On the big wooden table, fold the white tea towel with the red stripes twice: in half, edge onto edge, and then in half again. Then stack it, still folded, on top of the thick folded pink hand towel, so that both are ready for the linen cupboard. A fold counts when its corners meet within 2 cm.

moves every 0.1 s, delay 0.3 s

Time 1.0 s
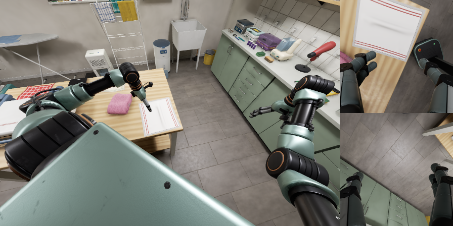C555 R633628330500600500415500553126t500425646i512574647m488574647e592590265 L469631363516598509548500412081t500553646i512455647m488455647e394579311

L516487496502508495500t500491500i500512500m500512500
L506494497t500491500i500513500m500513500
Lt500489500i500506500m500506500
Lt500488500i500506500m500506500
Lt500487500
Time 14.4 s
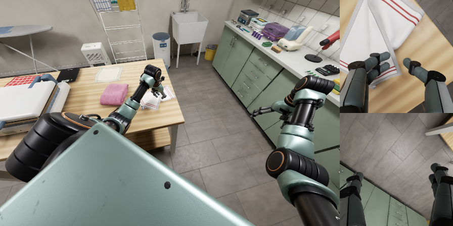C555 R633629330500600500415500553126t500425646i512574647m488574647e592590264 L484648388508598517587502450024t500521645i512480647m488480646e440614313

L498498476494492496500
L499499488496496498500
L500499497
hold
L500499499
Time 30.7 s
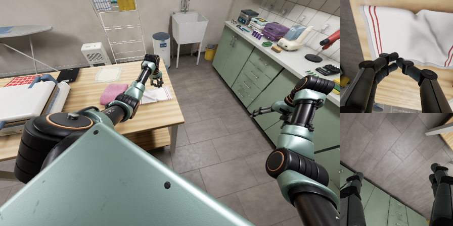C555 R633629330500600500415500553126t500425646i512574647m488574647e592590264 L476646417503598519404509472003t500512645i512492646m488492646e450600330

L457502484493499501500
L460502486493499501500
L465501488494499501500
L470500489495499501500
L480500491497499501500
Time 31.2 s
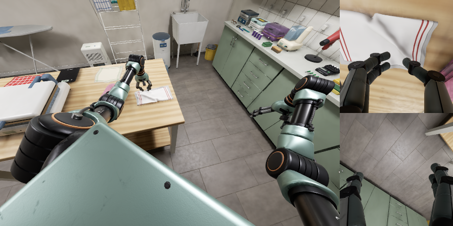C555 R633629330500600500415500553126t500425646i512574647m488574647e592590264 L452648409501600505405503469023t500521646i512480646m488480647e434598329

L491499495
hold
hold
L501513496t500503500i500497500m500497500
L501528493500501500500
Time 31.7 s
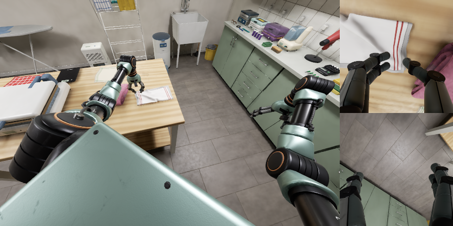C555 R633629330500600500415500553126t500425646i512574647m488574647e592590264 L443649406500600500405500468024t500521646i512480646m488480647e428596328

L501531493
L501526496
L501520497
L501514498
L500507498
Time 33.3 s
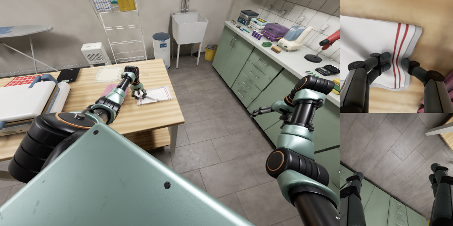C555 R633629330500600500415500553126t500425646i512574647m488574647e592590265 L444665405500600500405500468020t500519645i512482646m488482646e432600326

L504502500t500496501i500503501m500504501
L504502500t500496501i500503501m500504501
L503502499t500496501i500503501m500504501
L503502499t500495500i500504500m500505500
L504503499t500499499i500505500m500505500
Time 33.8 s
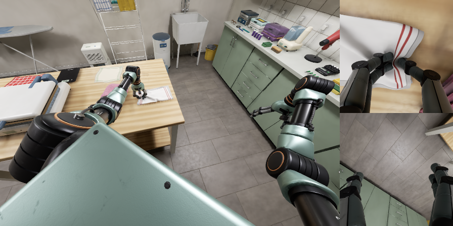C555 R633629330500600500415500553126t500425646i512574647m488574647e592590265 L446665406500600500405500468007t500512646i512488646m488489646e434600327

Li500505500m500506500
Li500505500m500506500
Li500505500m500506500
Lt500498500i500506500m500501500
Lt500498499m500500499
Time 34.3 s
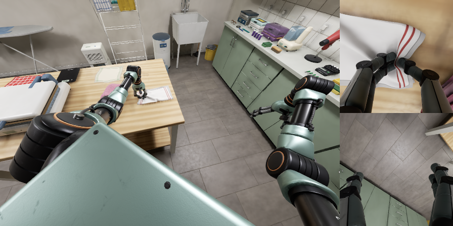C555 R633629330500600500415500553126t500425646i512574647m488574647e592590265 L447665406500600500405500468003t500513646i512493647m488494647e435600327

L499503498499500500500t500496499i500502499m500504499
L499501498t500491496i500505497m500508497
L499499498t500487495i500507496m500511496
L500496498t500486494i500508496m500511495
L502491498
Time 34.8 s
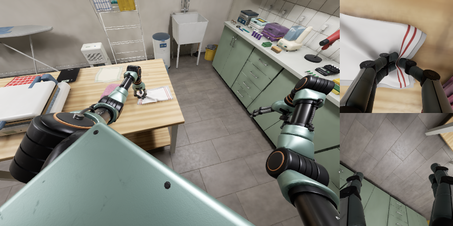C555 R633629330500600500415500553126t500425646i512574647m488574647e592590265 L447664406500600500405500469001t500514646i512496647m488495647e435600328

L504487499
L505485500
L506484500
L507485501
L504491500
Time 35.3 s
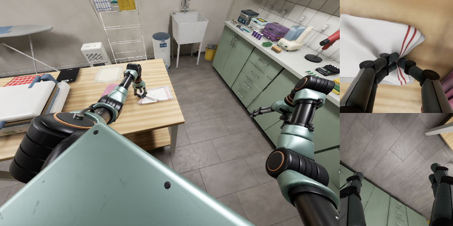C555 R633628330500600500415500553126t500425646i512574647m488574647e592590264 L448660406500600500405500469000t500513646i512497646m488496647e435600327

L502496499
hold
L500499498
hold
hold
L501497499
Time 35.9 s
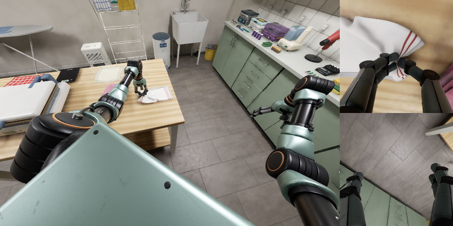C555 R633629330500600500415500553126t500425646i512574647m488574647e592590264 L450657407500600500405500469000t500513646i512497646m488496647e436599328

L508489501502500499500
L517481503505501498500
L524474505507501497500
L530470507507501496500
L535472510508501495500
L539477511509501495500
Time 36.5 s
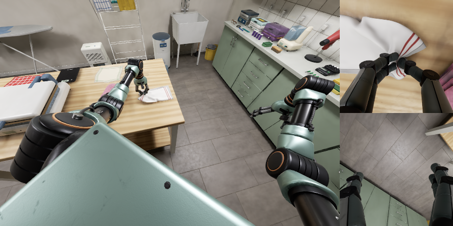C555 R633629330500600500415500553126t500425646i512574647m488574647e592590264 L455651408502600505405503469000t500513646i512497646m488496647e436599328

L540490511508501496500
L539503511507501496500
L532511509507501496500t500488495
L524512506506501497500
L513508502
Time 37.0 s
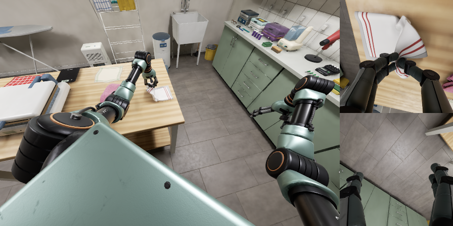C555 R633629330500600500415500553126t500425646i512574647m488574647e592590264 L476642415511598519405516473000t500513646i512497646m488496647e447600330

L505502500
L500498499501500500500
hold
hold
hold
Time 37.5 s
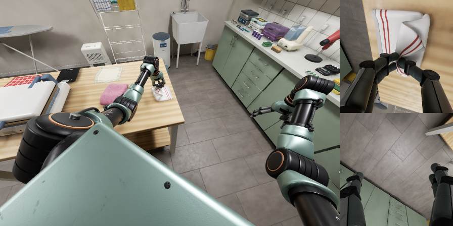C555 R633629330500600500415500553126t500425646i512574647m488574647e592590264 L484646418514596525405520475000t500513646i512497646m488496647e451602329

L508510501501500502500
L516521504501500504500
L520526505501500506500
L518525505502500506500
L515523503502500505500
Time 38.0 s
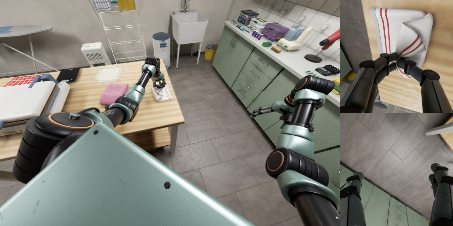C555 R633628330500600500415500553126t500425646i512574647m488574647e592590264 L488651420511596526405518475000t500513646i512497646m488496647e456602329

L510517501501500504500
L505508499
L501502498
L500500498
hold
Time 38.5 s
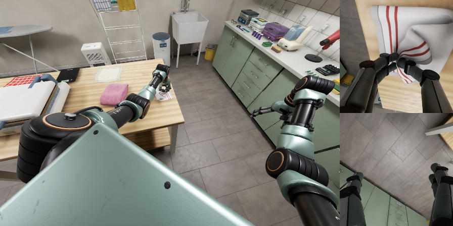C555 R633629330500600500415500553126t500425646i512574647m488574647e592590264 L494662422504596527404510475000t500513646i512497646m488496647e465599330

hold
Lm500510496
Lt500493497i500500499m500503498
Lt500502499i500490501m500492499
Lt500508500i500484501m500485500
Lt500509500i500484501m500485500
Li500490500
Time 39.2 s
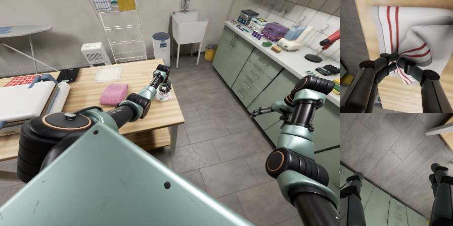C555 R633629330500600500415500553126t500425646i512574647m488574647e592590264 L494662422503596527404510475000t500513646i512497646m488495647e466598331

Lm500496500
Li500499500
hold
hold
hold
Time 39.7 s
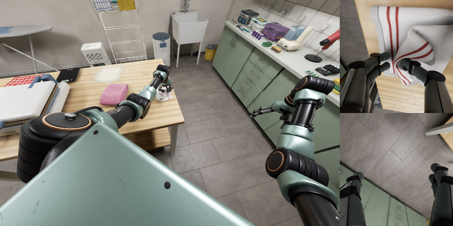C555 R633629330500600500415500553126t500425646i512574647m488574647e592590264 L494662422504596527404511475025t500522645i512480647m488480647e466599330

L501499499
L503499500
L505498500
L506498500
L506498500
L505498500
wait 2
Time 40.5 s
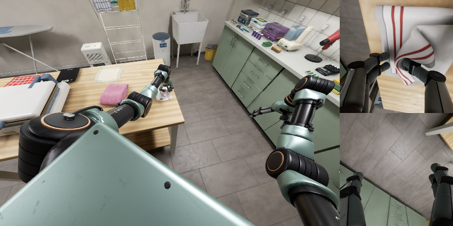C555 R633629330500600500415500553126t500425646i512574647m488574647e592590264 L497662423504596527404511475025t500522645i512480647m488480647e469596332

L499498498
hold
hold
L498498498
hold
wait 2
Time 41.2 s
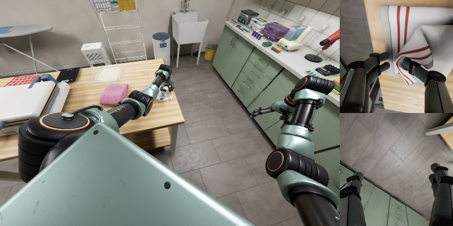C555 R633629330500600500415500553126t500425646i512574647m488574647e592590264 L498662423504596527404511475025t500522645i512480647m488480647e469596332

L502498498501500500500
L504498499
L507499499502500499500
L509498500503500499500
L510498500503500499500
L510498501502500499500
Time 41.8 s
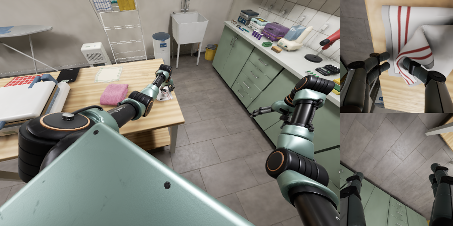C555 R633629330500600500415500553126t500425646i512574647m488574647e592590264 L499662423504596528404511475025t500522645i512480647m488480647e470596331

L510498501502500499500
L509498501503500499500
L509498500503500499500
L507498499502500499500
L504498499
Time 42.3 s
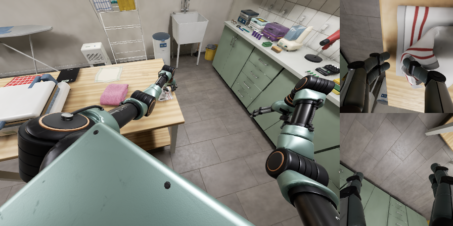C555 R633629330500600500415500553126t500425646i512574647m488574647e592590264 L504662425505594533404514476025t500522645i512480647m488480647e473595331

hold
hold
hold
L499488498498500500500
L498476498495500500500
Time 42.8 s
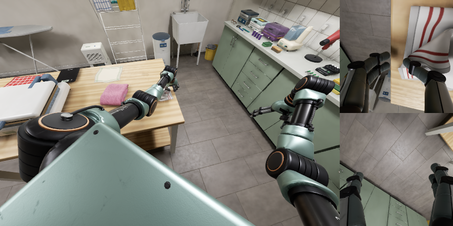C555 R633629330500600500415500553126t500425646i512574647m488574647e592590264 L507662425506594535404515476025t500522645i512480647m488480647e474595331

L490469498493501500500
L481468498492501499500
L470473497491500499500
L464480496491500500500
L465485496492500500500
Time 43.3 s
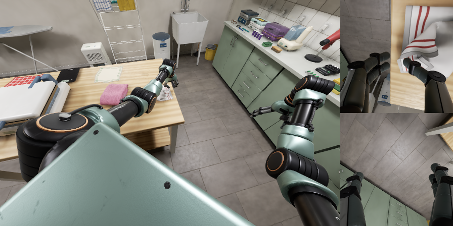C555 R632629330500600500415500553126t500425646i512574647m488574647e592590264 L503650425507596526404514476025t500522645i512480647m488480647e471591335

L472488496493500500500
L485494496
L495496498498500500500
hold
L501498498
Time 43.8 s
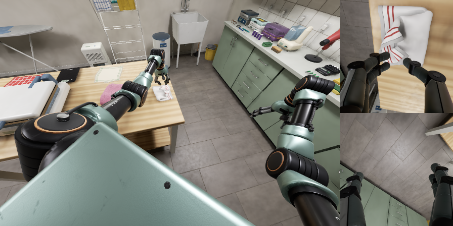C555 R633629330500600500415500553126t500425646i512574647m488574647e592590264 L488644424507599513404511474025t500522645i512480647m488480647e464587338

hold
hold
hold
L500499497
hold
hold
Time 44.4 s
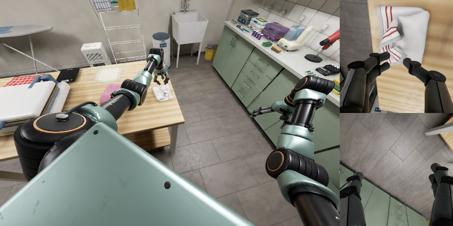C555 R633629330500600500415500553126t500425646i512574647m488574647e592590264 L488644424507599512404510474025t500522645i512480647m488480647e464586339

hold
L503503492501506498500t500508500i500492500m500491500
L505507486501511495500t500516500i500484500m500484500
L505509483501513494500
L506509484501514494500t500509500
L506510484501514495500
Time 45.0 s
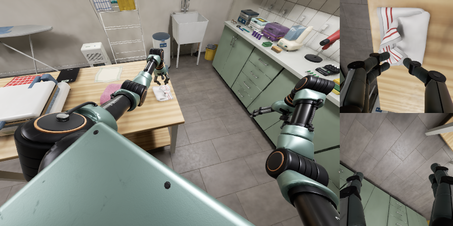C555 R633629330500600500415500553126t500425646i512574647m488574647e592590264 L489645422510599512403513480032t500525646i512477647m488476647e461591336

L507511486500512495500
L506513488500509496500
L505513492500506497500
L503513495
L502512496
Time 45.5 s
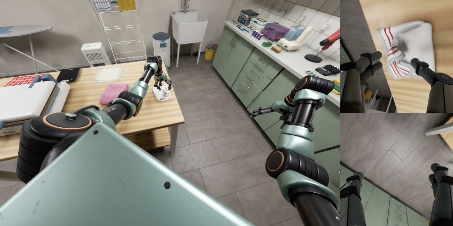C555 R633629330500600500415500553126t500425646i512574647m488574647e592590264 L492650415522597510402522502056t500537646i512464647m488464647e457597332

L502510497
L501507498
hold
L500500499
hold
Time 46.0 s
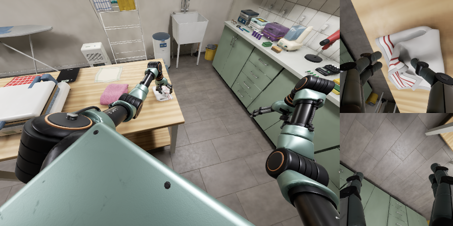C555 R633629330500600500415500553126t500425646i512574647m488574647e592590264 L494658413525597508403524507056t500537646i512464647m488464647e457599331

hold
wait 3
L500498499
hold
hold
hold
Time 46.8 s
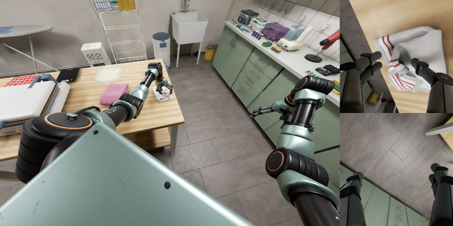C555 R633629330500600500415500553126t500425646i512574647m488574647e592590264 L494659413525597508403524507056t500537646i512464647m488464647e458599331

L504499498
L509500497500501500500
L512500497
L514500498
L515499498
L516499497
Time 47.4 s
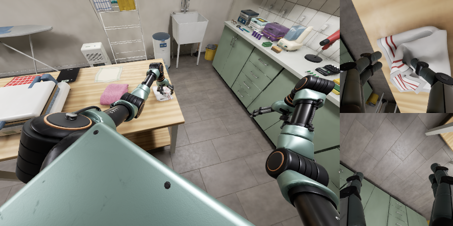C555 R633629330500600500415500553126t500425646i512574647m488574647e592590264 L498660413525597508403524508056t500537646i512464647m488464647e460598331

L517498497
L518498497
L518499497
L517498497
L516498497
